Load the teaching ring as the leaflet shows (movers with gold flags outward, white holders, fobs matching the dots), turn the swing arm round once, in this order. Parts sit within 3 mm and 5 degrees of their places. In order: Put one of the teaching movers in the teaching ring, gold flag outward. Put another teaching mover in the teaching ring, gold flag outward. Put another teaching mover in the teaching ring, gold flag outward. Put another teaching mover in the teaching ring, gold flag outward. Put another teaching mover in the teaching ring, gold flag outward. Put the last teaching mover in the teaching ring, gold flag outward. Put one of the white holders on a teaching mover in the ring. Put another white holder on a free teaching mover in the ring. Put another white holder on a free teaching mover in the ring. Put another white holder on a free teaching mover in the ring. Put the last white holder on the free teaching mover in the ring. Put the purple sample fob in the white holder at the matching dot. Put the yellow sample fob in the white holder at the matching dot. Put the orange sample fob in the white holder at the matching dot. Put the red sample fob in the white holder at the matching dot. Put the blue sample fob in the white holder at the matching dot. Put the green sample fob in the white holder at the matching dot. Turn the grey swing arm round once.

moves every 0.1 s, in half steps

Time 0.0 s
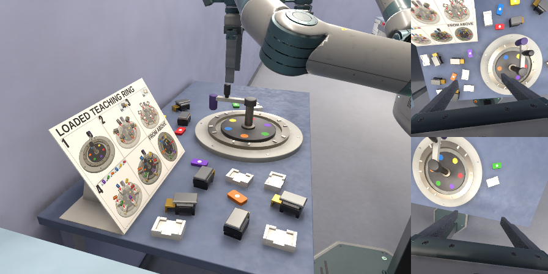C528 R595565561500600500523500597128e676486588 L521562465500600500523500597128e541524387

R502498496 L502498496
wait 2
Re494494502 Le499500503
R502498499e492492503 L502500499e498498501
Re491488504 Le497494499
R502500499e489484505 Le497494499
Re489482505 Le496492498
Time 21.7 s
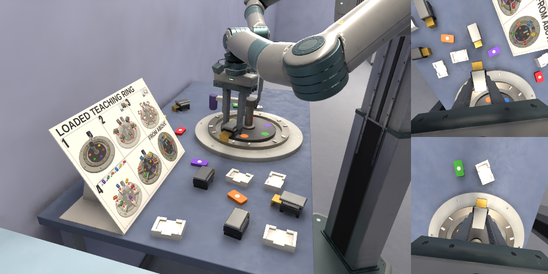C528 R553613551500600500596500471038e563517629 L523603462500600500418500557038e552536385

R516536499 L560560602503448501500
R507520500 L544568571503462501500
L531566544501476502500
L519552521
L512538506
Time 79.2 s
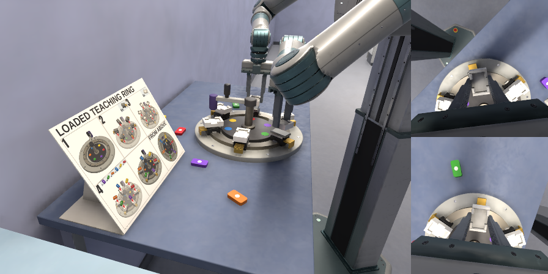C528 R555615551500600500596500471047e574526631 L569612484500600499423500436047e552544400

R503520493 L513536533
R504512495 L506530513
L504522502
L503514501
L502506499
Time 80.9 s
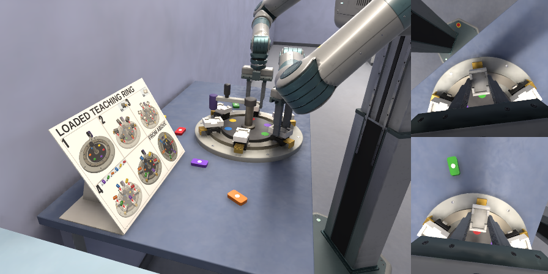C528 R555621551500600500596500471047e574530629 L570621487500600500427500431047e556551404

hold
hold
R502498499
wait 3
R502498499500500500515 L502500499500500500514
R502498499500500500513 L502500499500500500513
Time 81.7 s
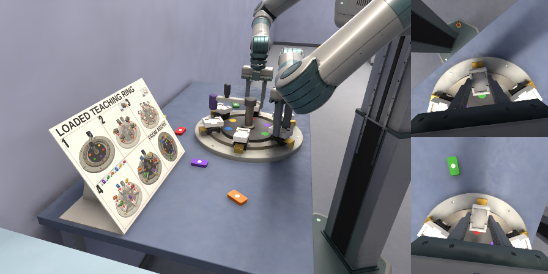C528 R555621551500600500596500471062e574530629 L570622487500600500427500431061e556551404

hold
hold
L503498498
R501488497 L502484496
R498472497 L499468496
R481456496 L478448489500494500500
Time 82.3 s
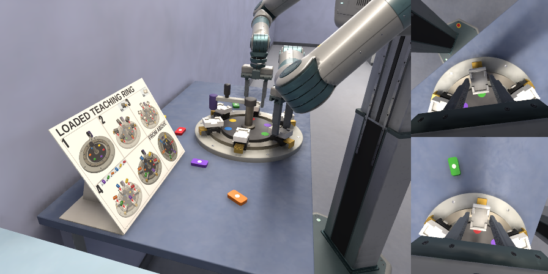C528 R555619551500600500596500471060e574529630 L570619487500600500427500431060e556550404

R454446497500500500506 L451438478500490500496
R415456496 L413446458500482500500
R379472493500498500512 L382462441500474500494
R353484492 L356478432500468500500
R340488493500496500511 L338486427500466500500
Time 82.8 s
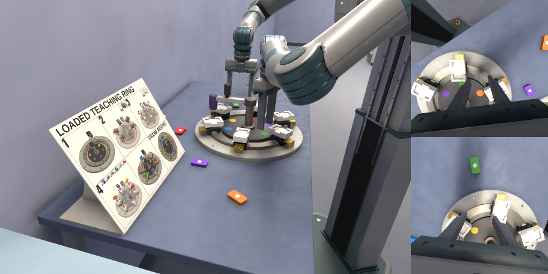C528 R535613550500600500596500472087e567527627 L550611478501600500438500421050e552542395

R337488493 L332490426501466502500
R337488493501496502504 L333492423501466502500
R339492492 L332502426501464502500
R338494490499496503500 L332516429499464503503
R336496491 L337538435499466503500
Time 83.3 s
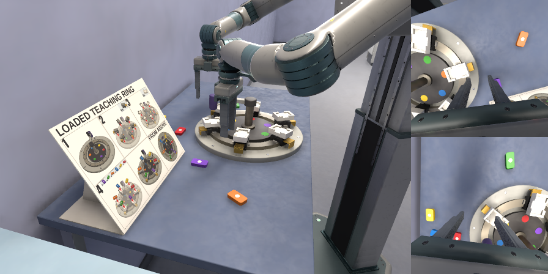C528 R502612549501600500597499474091e554529617 L516612464501600500459500409050e550534387

R333496491499496503500 L348562442499470503500
R335500490 L381576453499476503500
R337508489501496502500 L420582468499484503495
R346528487 L459570482501490504500
R355552490 L484552491
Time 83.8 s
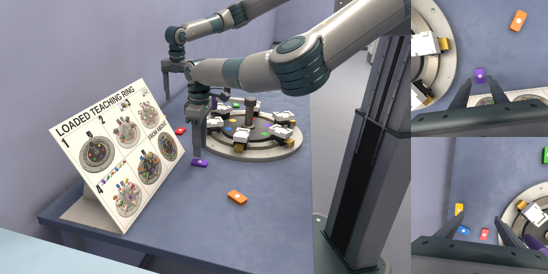C528 R469614547502600499597498476091e538530600 L496626457501600500472500404049e548536393

R387568495501498504500 L498532497
R424572499
R461564503
R483548504 L504500499
R497530502
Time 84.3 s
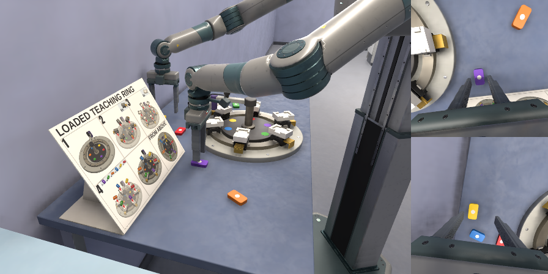C528 R456627547501600499597499477091e530534583 L496629457500600500472500404049e549538394

hold
hold
hold
hold
hold
R502506499 L503506498
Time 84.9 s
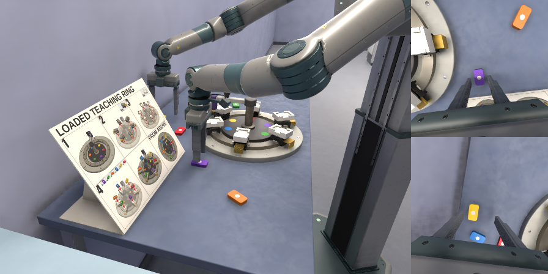C528 R456628547500600500597500477091e530535582 L496629457500600500472500404049e549538394

R502516499 L503516498
R502526499 L503526498
R503532501 L502530499
R503530501 L502530499
R504524499 L502524499
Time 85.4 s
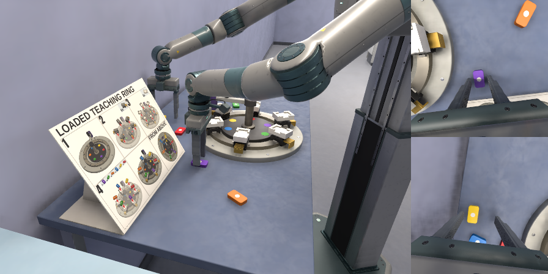C528 R456633548500600500597500477091e530536580 L496634457500600500472500404049e550540396

R504514499
R504508499 L503506498
L504502499
hold
hold
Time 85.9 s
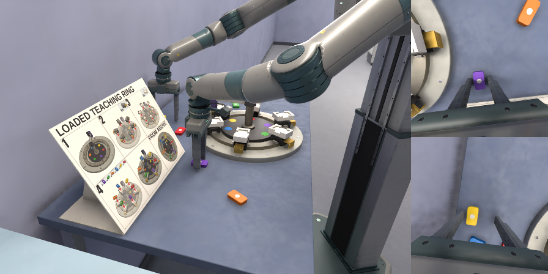C528 R456636548500600500597500477091e531537578 L496636457500600500472500404049e551541397

R503498501500500500460 L502498499500500500475
R503498501500500500460
R503496501500500500460
R503496498500500500472
hold
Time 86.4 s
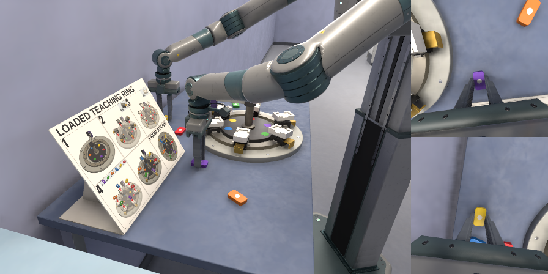C528 R456636548500600499597500477031e531537578 L496636457500600500472500404031e551541397

L502498499500500500491
hold
R502496499500500500491
hold
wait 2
R510488500501496502500 L503476498
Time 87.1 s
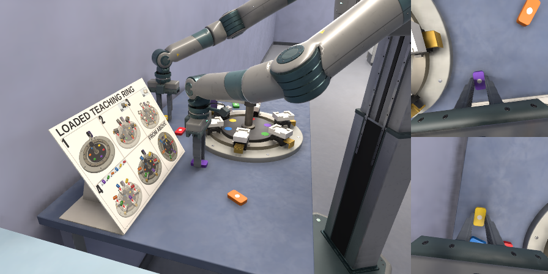C528 R456636548500600499597500477031e530537578 L496636457500600500472500404031e551541397

R524476503501492502500 L510452500
R554456509500478500500 L531420510500496500500
R587438510500464500500 L559398525500492500500e493466461
R619422515499450498500 L588388544500488500500
R642412516501442497500 L611388559500484500500
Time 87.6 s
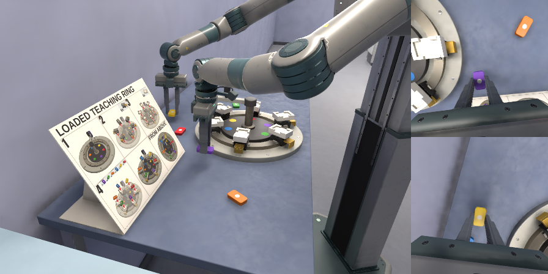C528 R464629549499600500599501490031e537534593 L501624459499600500475500403031e550536391

R657404509501436497500 L630414573501480497500
R666402498501432497500 L640442581501478497500
R668408484501428497500 L645470584501478497500
R666420473499428496500 L647488586501478497500
R658446464499430496500 L644494593499476498500
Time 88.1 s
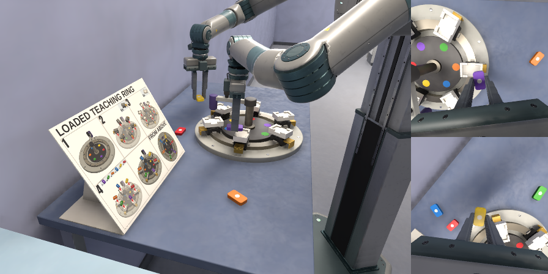C528 R494611549498600500594502533031e549525615 L526610474499600500488500401031e551540394

R647474460499434496500 L644496600499476498500
R618502463501448497500 L642494608500476500500
R585522468501462497500 L639494613500476500500e505538610
R549532479501478497500 L633496615500476500500e498522618
R524536489 L627498617502478499500e489504624
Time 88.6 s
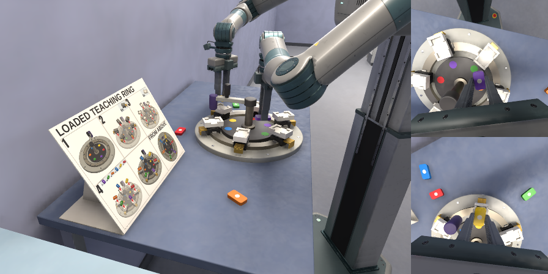C528 R518609543499600500575501566031e552525618 L554610495499600500505500400031e554550413

R509530496 L620500619502478499500e503512631
R503522498 L617500621502478499500e503502639
L601500608502480499500e510500627
R502504499 L582500587500484500500
L553508556
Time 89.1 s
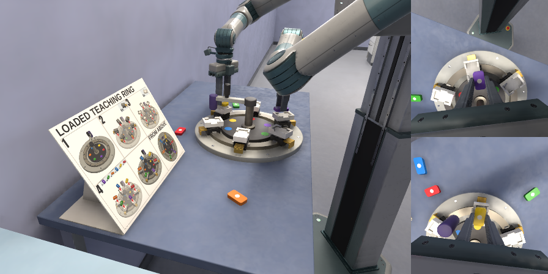C528 R519614542500600500573500568031e553527617 L578610519500600500520500402031e555551438

L529516528
L511520509
L506520501
hold
hold
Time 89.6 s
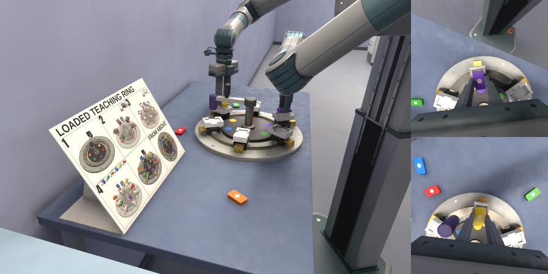C528 R519614542500600500573500568031e553527617 L581614523500600500522500403031e558553442

hold
hold
hold
R503502498 L502504496
R506506498 L502508496502500499500
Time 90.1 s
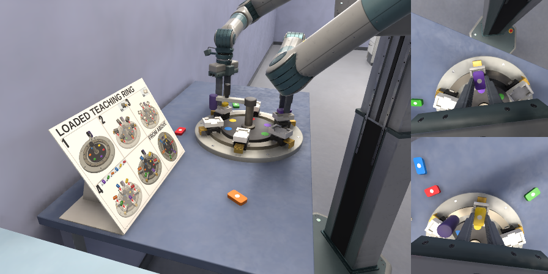C528 R519614542500600500573500568031e553527617 L581614523500600500522500403031e558553442

R506510498 L502514499
R506514498 L500516500
R503514498 L499518503
R503512498 L501516502
hold
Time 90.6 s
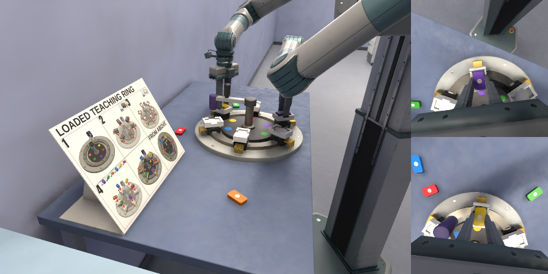C528 R520617542500600500573500568031e553529617 L581617523500600500522500403031e559554441

hold
R502502499
hold
L502506499
hold
L502504499
L503498501
L504492499
L504488499
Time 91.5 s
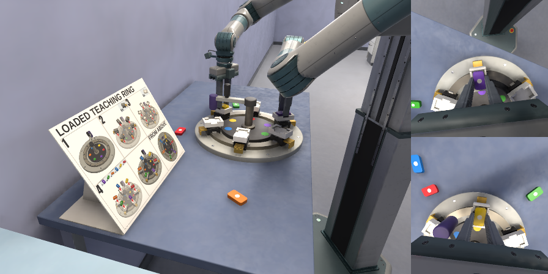C528 R520617542500600500573500568031e553529617 L581617523500600500522500403031e559554442

L504486499
hold
hold
hold
hold
L503502498501498497500
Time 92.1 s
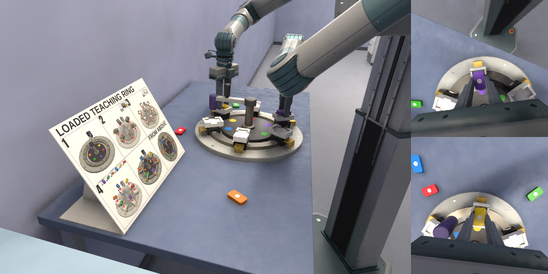C528 R520617542500600500573500568031e553529617 L581616523500600500522500403031e558554442

L503506498502498496500
L505512497501498494500
L503514498
L503514498
L503512498
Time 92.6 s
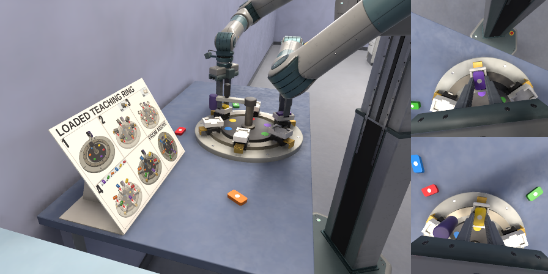C528 R520617542500600500573500568031e553529617 L582618523503600501523500403031e559555441

L503508498
hold
L503508498
hold
hold
R502498499 L502498499500500500500
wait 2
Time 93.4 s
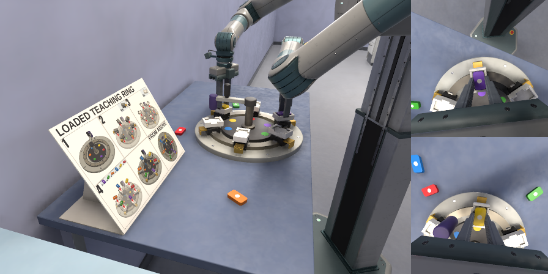C528 R520617542500600500573500568031e553529617 L582618523502600500523500403031e559555441

hold
hold
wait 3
R503498498500500500515 L503498498500500500514
R503498498500500500510 L503498498500500500510
hold
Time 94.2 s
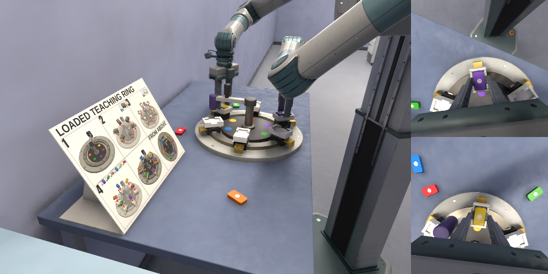C528 R520617542500600500573500568040e553529617 L582618523502600501523500403042e559555441

hold
R500494500500502500500 L502498499
R489480505501506502500 L503490498502500499500
R471460510501516502500 L500478493502502499500
R430440514501536502505 L490462471502508499500
